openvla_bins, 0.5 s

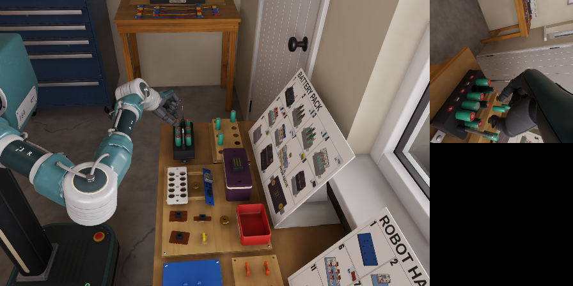R -128 -77 1061, 55 58 59, -9 -67 74, 16, tips 15 25 125, 15 68 126, 6 43 74, -10 40 66, -22 39 59. Camera 758, 2 -76 -65

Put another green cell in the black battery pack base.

171 102 146 127 164 158 41 128 128 128 128 128 128 128 128 128 128 128 128 128 128 128
